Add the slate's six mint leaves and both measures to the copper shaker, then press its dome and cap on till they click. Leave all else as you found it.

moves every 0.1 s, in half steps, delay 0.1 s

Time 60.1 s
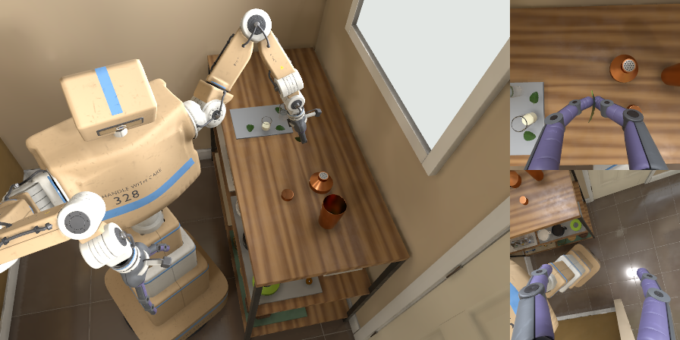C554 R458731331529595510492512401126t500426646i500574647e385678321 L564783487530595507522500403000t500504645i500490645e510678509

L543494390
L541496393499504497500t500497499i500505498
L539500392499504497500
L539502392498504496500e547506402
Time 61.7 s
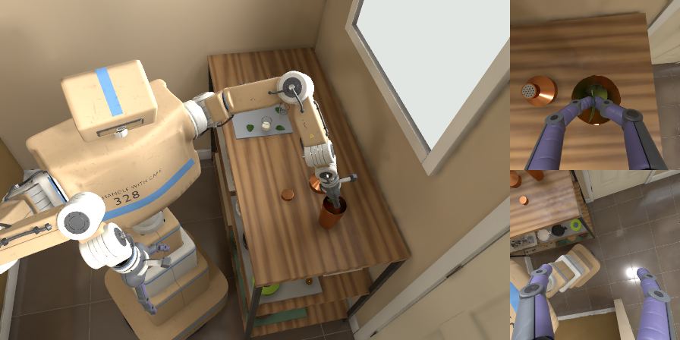C554 R458731330529595510492513401126t500426646i500574647e385677321 L589791427536593506516500401000t500504645i500491645e540693460

Lt500497499
Li500505498
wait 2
L497494501
hold
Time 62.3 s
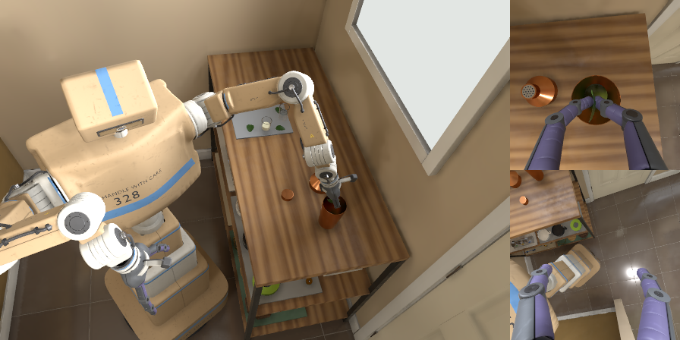C554 R458731330529595510492513401126t500426646i500574647e385677321 L590791427536593506516500401000t500504645i500490646e540693460

L497494501
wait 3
Lt500498499i500503499
Lt500499500i500501500
Lt500502500i500498500
Lt500505500i500496500
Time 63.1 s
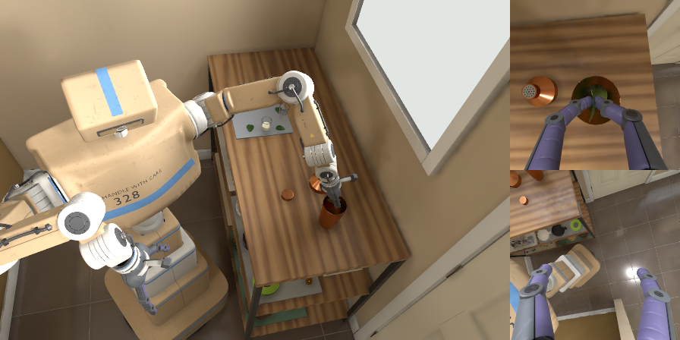C554 R458731330529595510492513401126t500426646i500574647e385677321 L590791427536593506516500401000t500504646i500490646e540692460

Lt500515500i500489500
Lt500526500i500477500
Li500482500
Lt500513500i500489500
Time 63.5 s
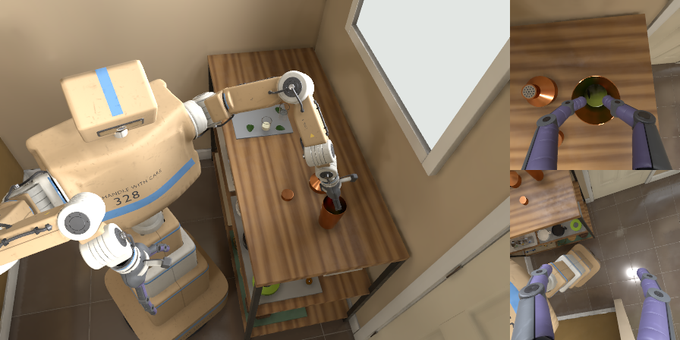C554 R458731330529595510492513401126t500426646i500574647e385677321 L590791427536593506516500401024t500519646i500479646e540692460

hold
hold
hold
hold
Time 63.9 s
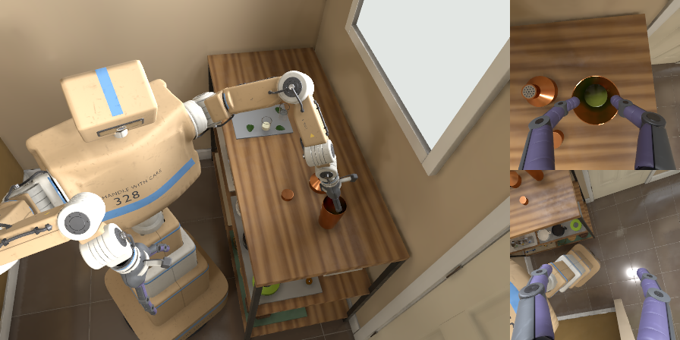C554 R458731330529595510492513401126t500426646i500574647e385677321 L590791427536593506516500401047t500532646i500469646e540692460

L495482504500498500500e500500507
L493454510500494500500e497492519
L488430526500486500500e490478530
L481418547500478500500e480466537
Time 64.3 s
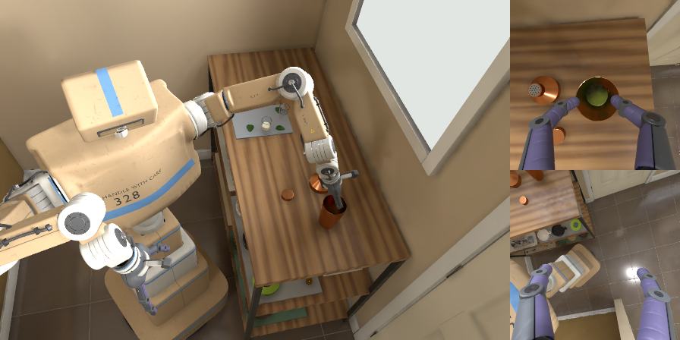C554 R458731330528595510492513401126t500426646i500574647e385678321 L589785428536593507519500402047t500532646i500469646e540692463

L475420567500474500500
L474430581502474501500
L470440590502472501500e472470558
L468450596502472501500e467472558
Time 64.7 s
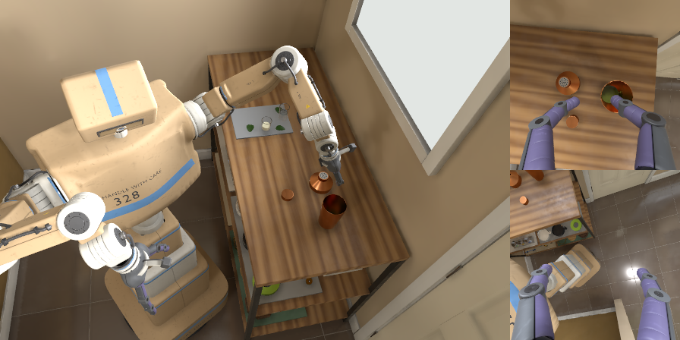C554 R458731330529595510492513401126t500426646i500574647e385678321 L585770442534593512536499407047t500532646i500469646e535685475

L467456598502472501500e462470554
L466464600502470501500e459472552
L465470601502470501500e454472549
L465476606502472501500e454480549
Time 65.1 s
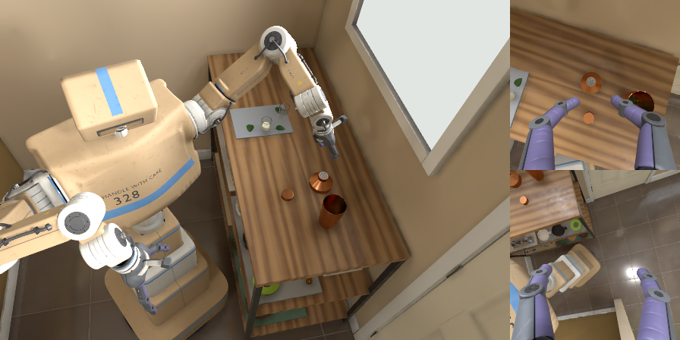C554 R458731330528595510492513401126t500426646i500574647e385677321 L578762463531593518554498416047t500532646i500469646e527679489

L465480609502472501500e449480546
L465486609502470501500e452486545
L463490607502470501500
L465494606502472501500
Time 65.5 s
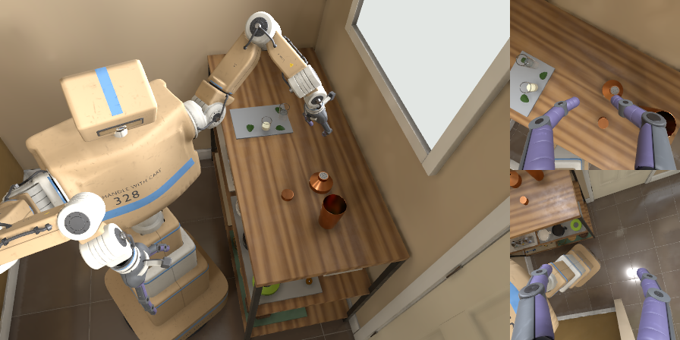C554 R458731330529595510492513401126t500426646i500574647e385678321 L571759485526594524570499429047t500532646i500469646e516676501

L465500609502472501500
L466506604502472501500
L465512606502472501500
L467518602503472499500
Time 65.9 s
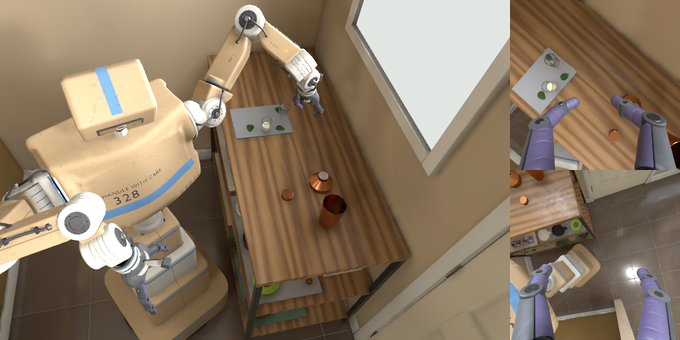C554 R458731330529595510492513401126t500426646i500574647e385678321 L565760505521594528582499442047t500532646i500469646e507678512

L466522604503472499500
L468528601502472501500
L469536599500472500500
L469542595501472498500
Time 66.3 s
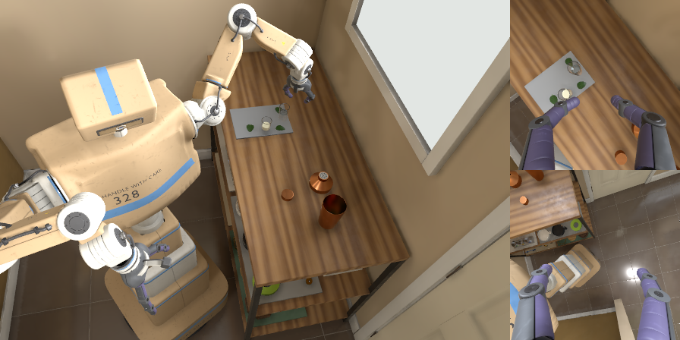C554 R458731330529595510492513401126t500426646i500574647e385678321 L558765526514594531592500460047t500532646i500469646e500682519

L471550593503472499500
L472556587502472501500
L475564582500472500500
L479572577501474498500
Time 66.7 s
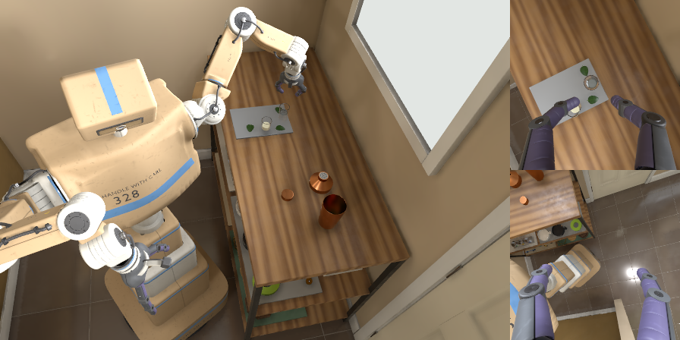C554 R458731330529595510492513401126t500426646i500574647e385678321 L552778548506594533598500482047t500532646i500469646e498688524

L481578569503474499500
L481584562503472499500
L485590552501472498500
L488596545501474498500
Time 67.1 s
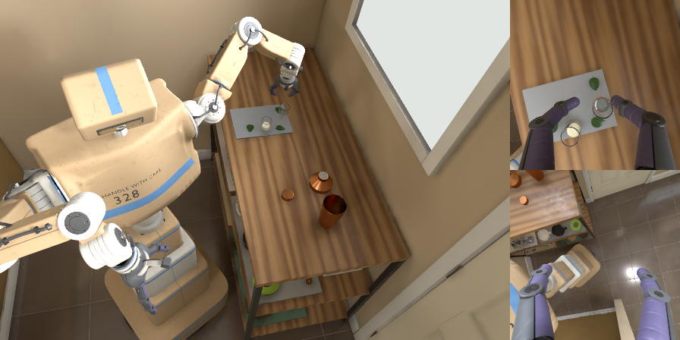C554 R458731330529595510492513401126t500426646i500574647e385678321 L548793561500594534600501499047t500532646i500469646e503698528

L493590533501478498500
L496576521501484498500
L497552512501490498500
L497522505
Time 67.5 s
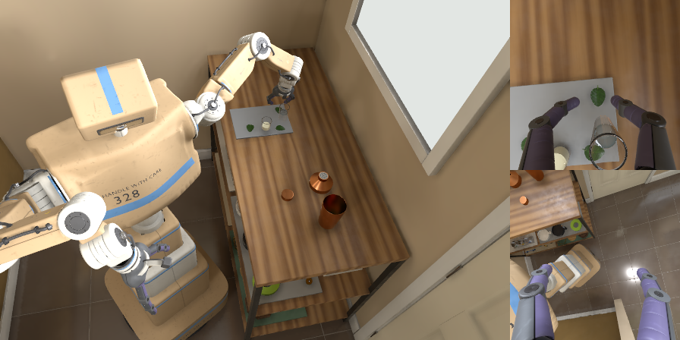C554 R458731330529595510492513401126t500426646i500574647e385678321 L546814569494594534599501516047t500532646i500469646e511711528

hold
hold
hold
hold
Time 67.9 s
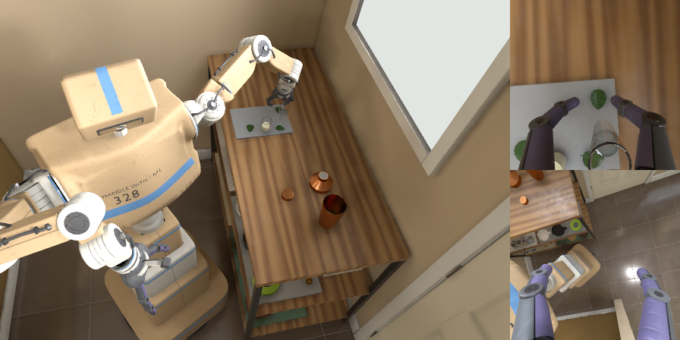C554 R457731330529595510492513401126t500426646i500574647e385678321 L546816569494594534599500517047t500532646i500469646e512713528

hold
L498498499
L497506501500502500500
L498522503500508500500e502518501
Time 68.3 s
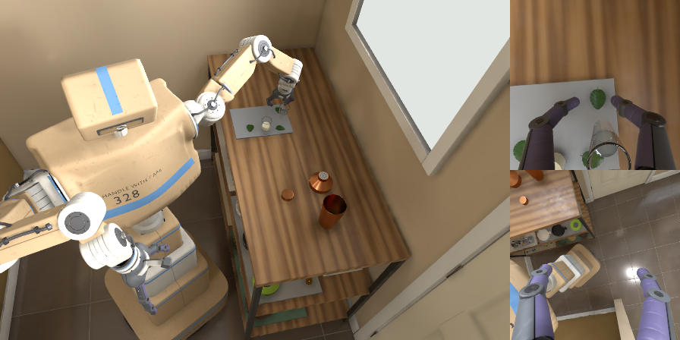C554 R458731330529595510492513401126t500426646i500574647e385678321 L546816569494594534599500517047t500532646i500469646e512713528

L498530506500512500500
L498530506498510499500
L497520505498506499500
L497508501
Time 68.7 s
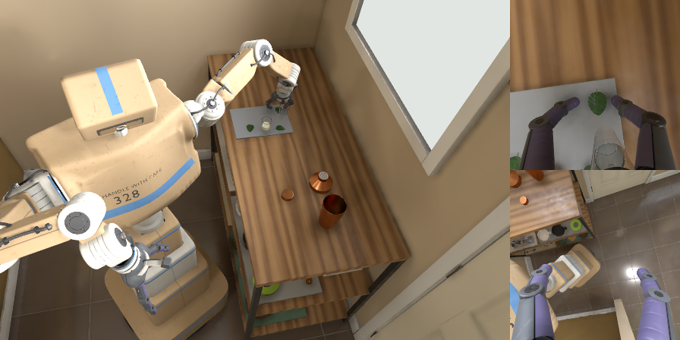C554 R458731330529595510492513401126t500426646i500574647e385678321 L546822570496594534599500510047t500532646i500469646e513717528

hold
hold
Li500499501
Lt500495500i500504501
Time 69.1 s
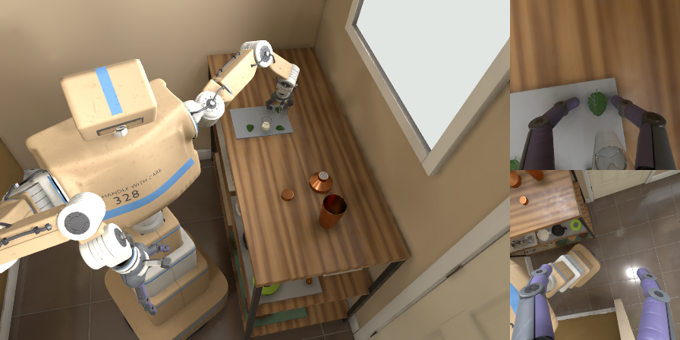C554 R458731330529595510492513401126t500426646i500574647e385678321 L546823570497594534600500510047t500532646i500469646e513718528

hold
Lt500495500i500505500
Lt500495500i500505500
Lt500495500i500505500
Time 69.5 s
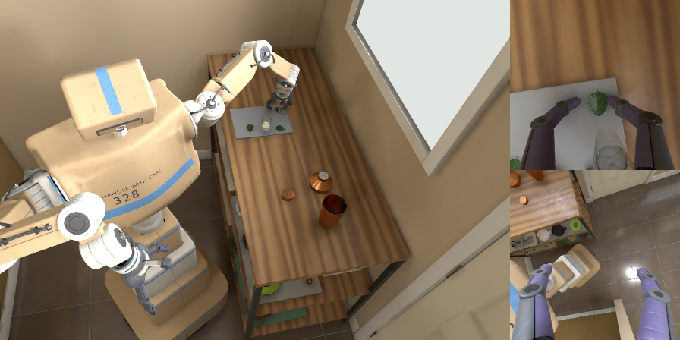C554 R458731330529595510492513401126t500426646i500574647e385678321 L546823570496594534600500510041t500527646i500470647e513718528

Lt500495500i500505500
Lt500495500i500505500
Lt500495500i500506500
Lt500495500
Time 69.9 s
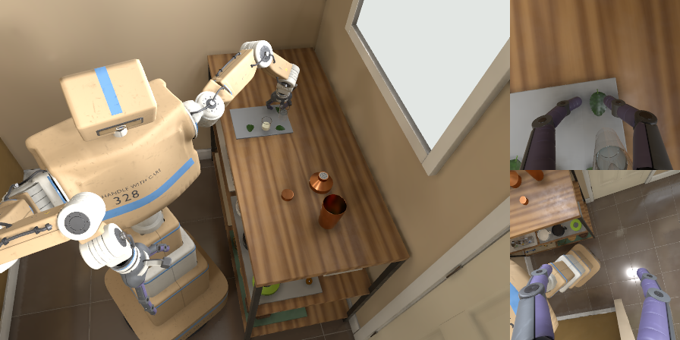C554 R458731330529595510492513401126t500426646i500574647e385678321 L546823570496594534600500510032t500520646i500472647e514718528

Lt500495500i500506500
Lt500495500i500506500
Lt500495500
Lt500495500i500506499
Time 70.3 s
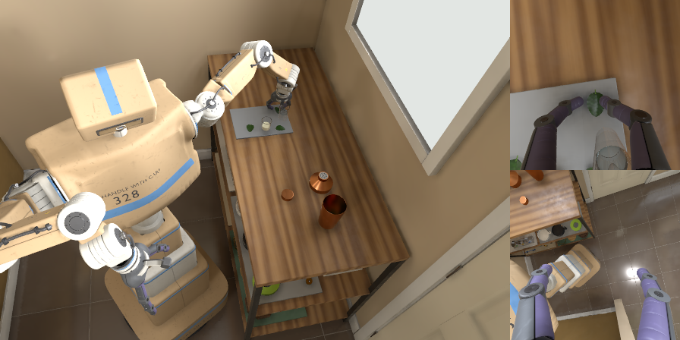C554 R458731330529595510492513401126t500426646i500574647e385678321 L546823570496594534600500510023t500514646i500475647e514718528

Lt500495500i500506499
Lt500495500i500506499
Lt500499500i500502500
L496500499500500500500t500495498i500508498
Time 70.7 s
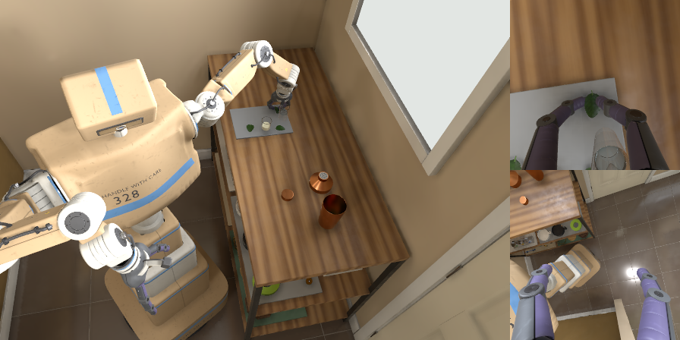C554 R458731330528595510492513401126t500426646i500574647e385678321 L547823570497594534600500510014t500509646i500479646e514718528

Lt500491496i500514496
Lt500489495i500516494
Lt500493497i500511496
Lt500494498
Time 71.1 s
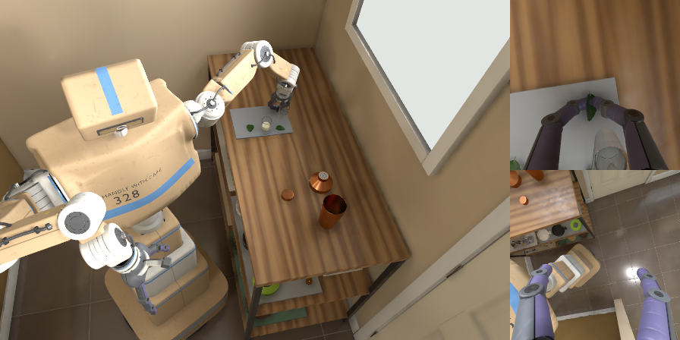C554 R458731330529595510492513401126t500426646i500574647e385678321 L546823570497594534600500510000t500503644i500488644e514718528

Lt500493497i500509497
hold
Lt500493497
hold
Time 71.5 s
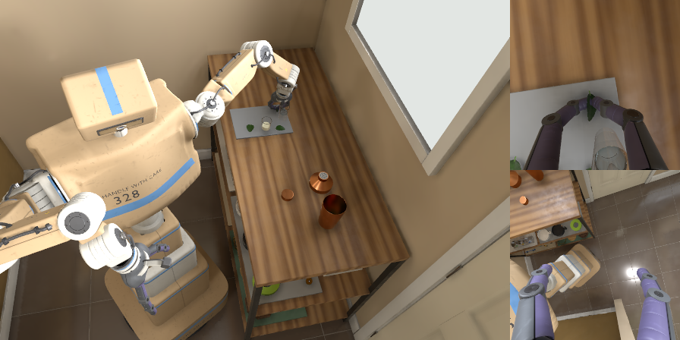C554 R458731330529595510492513401126t500426646i500574647e385678321 L546823570497594534600500510000t500503644i500488644e513718528

Li500510496
hold
L497498501
hold
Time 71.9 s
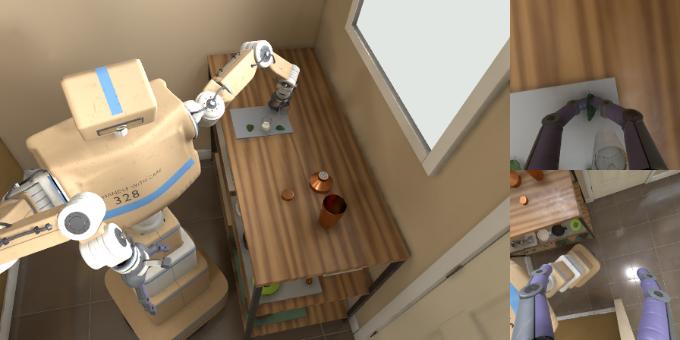C554 R458731330529595510492513401126t500426646i500574647e385678321 L546823570497594534600500510000t500503644i500488644e513718528

hold
hold
hold
L502468504
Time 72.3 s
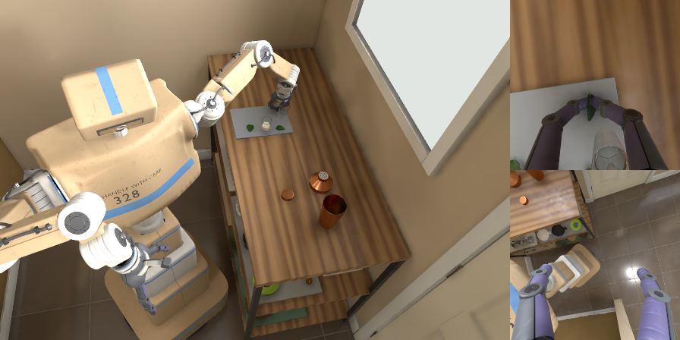C554 R458731330529595510492513401126t500426646i500574647e385678321 L547823570497594534600500510000t500502644i500488644e514718528

L510436507497502501500
L517408504493502500500
L520396494490504501500t500493497i500509497
L524388482490504501500
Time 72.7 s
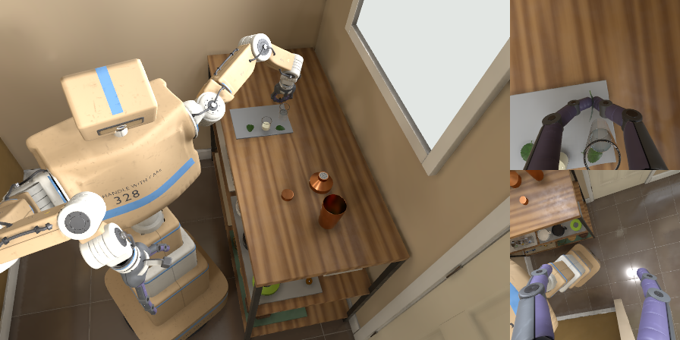C554 R458731330528595510492513401126t500426646i500574647e385678321 L549812571497595532600501509000t500502644i500489644e512712528

L527390470488504500500
L526396457488504500500e505456482
L526402445487504501500
L527408436487504501500
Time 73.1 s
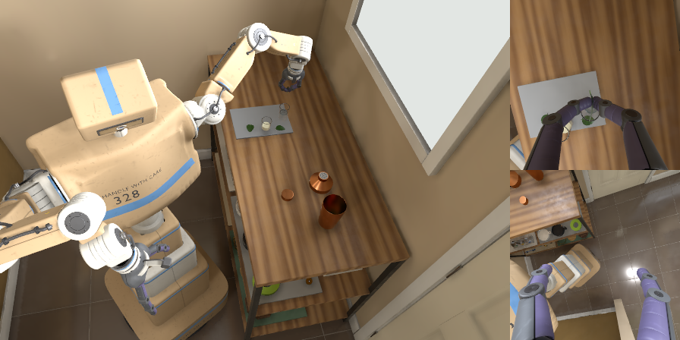C554 R458731330528595510492513401126t500426646i500574647e385678321 L555788564498597524600501505000t500501644i500489644e510700525

L527414429487504501500
L525418421487504501500e517452459
L525424414487504501500e517448452
L525432411487504501500e517452449
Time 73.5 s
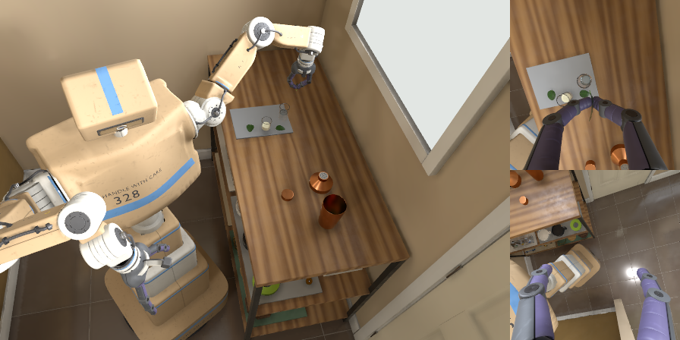C554 R458731330528595510492513401126t500426646i500574647e385678321 L562770548498599516600502502000t500501644i500489645e512690518

L524438408487504501500e517462452
L526442402486504500500
L526446402486504500500
L523452398486504500500e515468448
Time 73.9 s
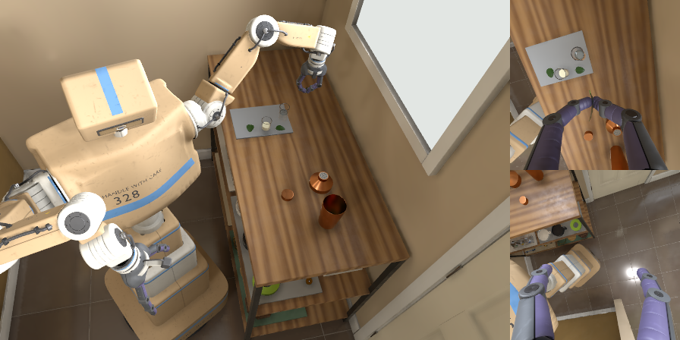C554 R458731330528595510492513401126t500426646i500574647e385678321 L568758529498600509600502499000t500501644i500489645e515681508

L522456397487504501500
L522462393487506501500
L522466393486504500500
L522472393486504500500
